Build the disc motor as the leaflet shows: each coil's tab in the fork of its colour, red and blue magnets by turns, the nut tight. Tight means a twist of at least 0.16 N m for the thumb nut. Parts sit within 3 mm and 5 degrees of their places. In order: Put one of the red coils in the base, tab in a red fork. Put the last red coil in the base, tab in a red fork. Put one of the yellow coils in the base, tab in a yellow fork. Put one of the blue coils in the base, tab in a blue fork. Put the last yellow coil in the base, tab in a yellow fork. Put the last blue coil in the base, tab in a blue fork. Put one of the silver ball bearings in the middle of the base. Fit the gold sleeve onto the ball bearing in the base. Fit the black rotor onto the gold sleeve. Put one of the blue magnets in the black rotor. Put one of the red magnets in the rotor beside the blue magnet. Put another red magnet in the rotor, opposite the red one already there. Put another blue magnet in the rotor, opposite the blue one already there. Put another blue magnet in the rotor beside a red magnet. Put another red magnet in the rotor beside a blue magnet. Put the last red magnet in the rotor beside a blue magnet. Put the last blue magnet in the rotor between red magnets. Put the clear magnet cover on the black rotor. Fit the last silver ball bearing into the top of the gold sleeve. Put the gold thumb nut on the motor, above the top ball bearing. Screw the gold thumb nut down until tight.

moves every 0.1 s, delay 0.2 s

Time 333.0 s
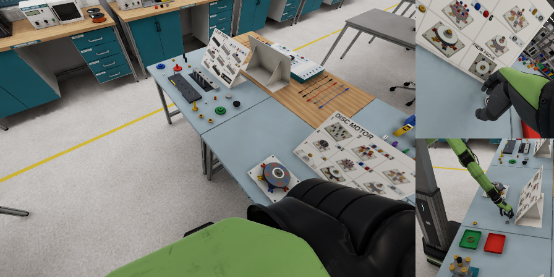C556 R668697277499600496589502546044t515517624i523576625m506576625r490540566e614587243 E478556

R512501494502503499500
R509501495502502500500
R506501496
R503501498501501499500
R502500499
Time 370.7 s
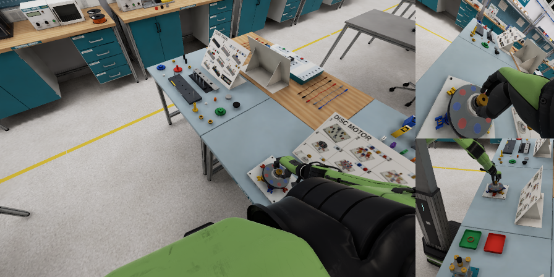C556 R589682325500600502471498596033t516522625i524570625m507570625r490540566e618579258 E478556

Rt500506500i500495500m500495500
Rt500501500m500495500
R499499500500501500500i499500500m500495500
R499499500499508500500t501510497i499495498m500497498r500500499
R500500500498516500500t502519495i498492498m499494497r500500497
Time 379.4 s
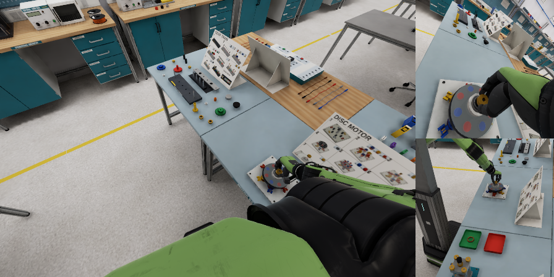C556 R589682325500600499499501600020t514528624i524562626m506563625r490540563e617581256 E478556

R500499499500519499500t504519495r500501497
R500500499500519499500
R499499500500518500500r500501498
R499499499500518500500
R499499499500518500500i497488496r500501498
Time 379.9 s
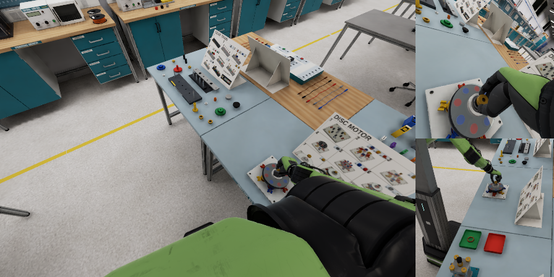C556 R589682325500600498537502593019t514528624i525562626m506562625r490541558e613589252 E478556

R500499500500518500500
R500500500500518500500t504520494i497487495m500492497r500501499
R499500500500518499500
R500500500500518499500
R500500500500518500500t505521494
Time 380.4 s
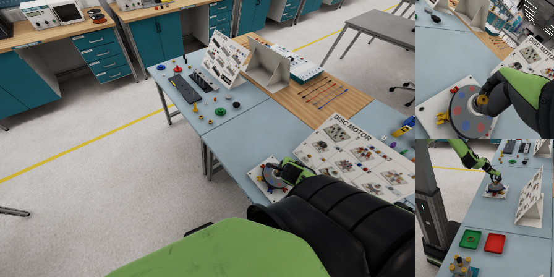C556 R589682326499600500566501575019t514528625i524562626m506562625r490542556e607599251 E478556

R500499500500518500500t505522493m499492496
R500499500500518499500
R500499500500518499500
R500499500501518499500m500492497
R500499500501518499500
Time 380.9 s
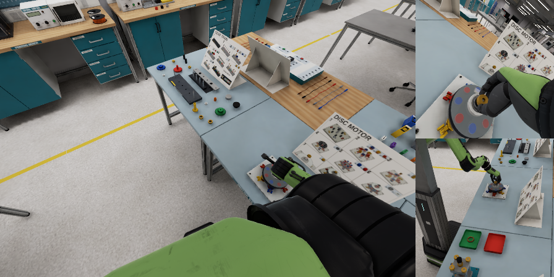C556 R589682326500600500587500549019t515528625i524562626m505562625r490543556e600607252 E478556

R500500500500519499500
R500499500500519499500t504523492i498486495
R500499500500518499500
R500499501501518498500
R500499501501518498500
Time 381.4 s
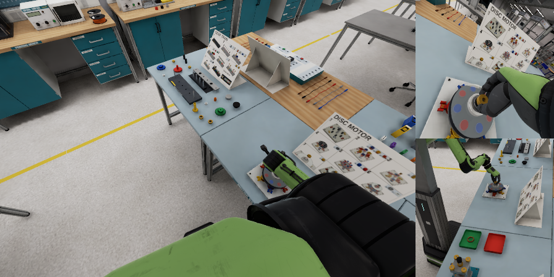C556 R589682326502600501599498516019t515528624i524562626m506562625r490543556e593614256 E478556

R500499501501518498500
R500499501500518497500
R500499501500514498500t502512497i498493498m500495498
R500499501500507499500t500499500i500499500m500499500
Rt501498500i500501500m500501500
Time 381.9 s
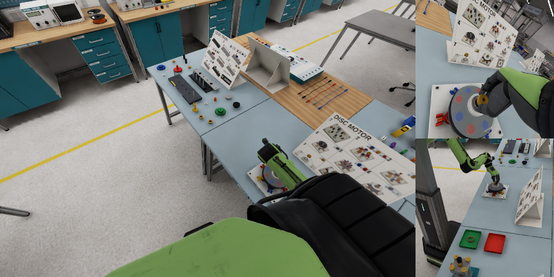C556 R589682326506600500598494482019t514528624i525562626m506563625r490543556e586618262 E478556

Rt501497500i500503500m500502500
Rt501497500i500504499m500504499
Rt501493500i500511499m500508499r500499502
Rt501493500i499511499m500509500r500499505
Rt501496500i499508500r500497506
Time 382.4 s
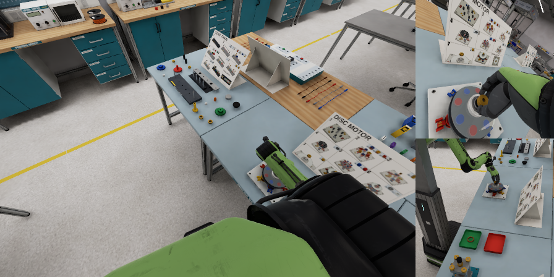C556 R590682326507600500598494479026t514524624i525565626m506566625r490543556e586618263 E478556

Rr500498506
Rr500499505
R501500499500496501500i500499500
R501500499500488502500
R501500500499482503500r500500501
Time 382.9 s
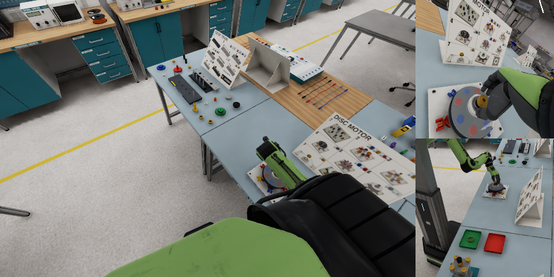C556 R590682326507600500598494480040t515519624i524575626m506574625r490540564e587618262 E478556

R500499500499481503500
R500500500500481502500
R499501500500481502500
R499500500499481502500
R499500500499481501500
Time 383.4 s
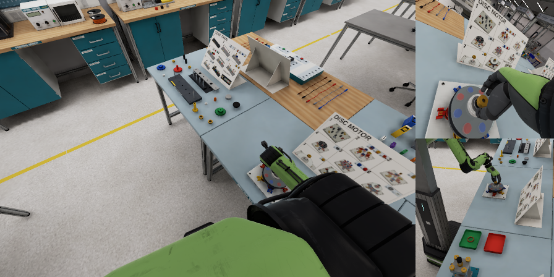C556 R590682326502600501599498513040t515519624i524574626m506574625r490540566e594613256 E478556

R500500500500481501500
R500500499500481501500
R500499500500481501500
R500499500500481501500
R499500500500481501500
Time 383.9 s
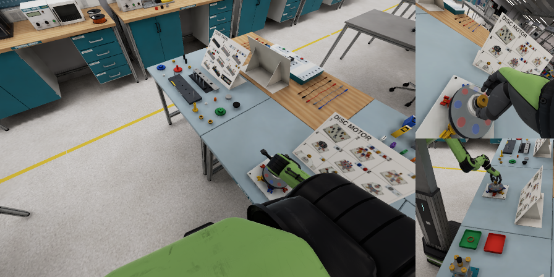C556 R589682326500600500588500547040t515519624i524574626m506574625r490540566e602606252 E478556

R499500500500481501500
R499500500500481500500
R499500500499481500500
R499501500499481500500
R500501500500481501500
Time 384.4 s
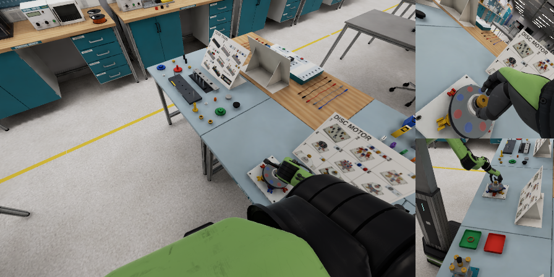C556 R589681326500600499566501575040t515519624i524574626m506574625r490540566e609597251 E478556

R500500500500481501500
R500500499500481500500
R500500500500481500500
R500500500500481500500
R500500500500481500500
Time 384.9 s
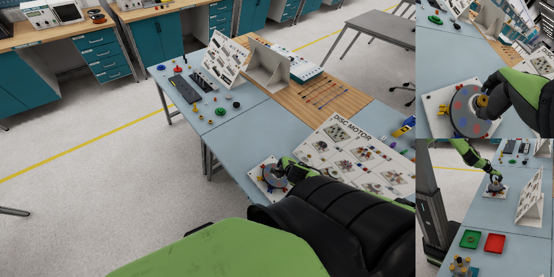C556 R589682326500600498538501593040t515519624i524574626m506574625r490540566e613589252 E478556

R500500499500481500500
R500500499500481501500
R500500500501481501500
R501500500502481500500
R500500499502481500500
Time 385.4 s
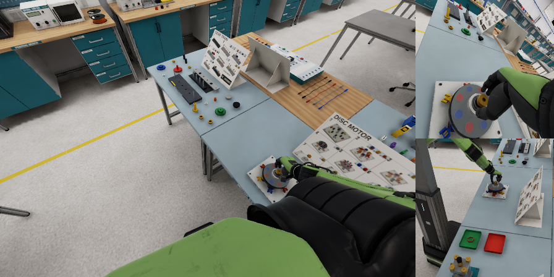C556 R589682325500600499499501600040t515519624i524574626m506574625r490540566e617581257 E478556

R499500499503481500500
R500499499504481500500
R500499499503486500500
R500499500502493500500
R500500500
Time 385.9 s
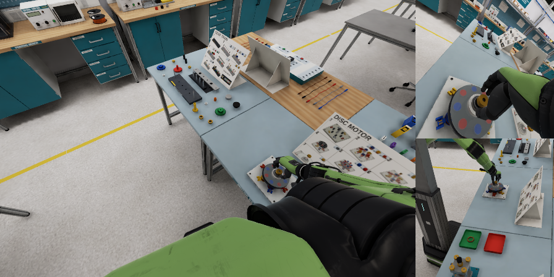C556 R589682325500600504464496593040t515519624i524574626m506574625r490540566e618578258 E478556

hold
hold
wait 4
Rt500505500i500495500m501495500
hold
Ri500495500m500495500
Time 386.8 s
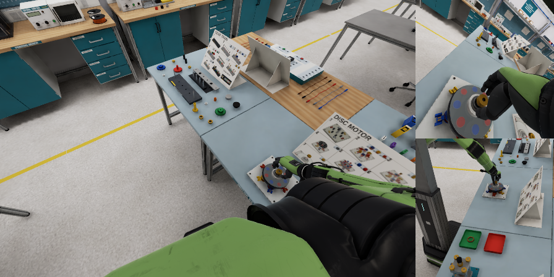C556 R589682325500600505461495592038t515520624i524573626m506573625r490540566e618578258 E478556

Rt500504500i500494500m500495500
Ri500494500m500495500
Rt500504500i500494500m500495500
Rt500504500i500494500m500495500
Rt500499500i500499500m500495500
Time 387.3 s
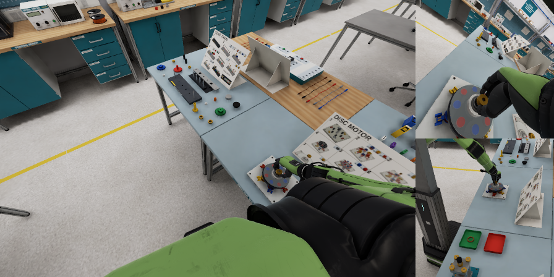C556 R589682325500600505461495592024t515526624i524564626m506565625r490540566e618578258 E478556

R500500500499505500500t500503499i499497499m500498499
R500500499497512500500t501512497i499494498m500495498r500501498
R500500499496518500500t502520494i498490497m499493496r500500497
R500500500497519500500t502515496i499492497m499493497
R500499500498519500500t502515496i499491497r500500497
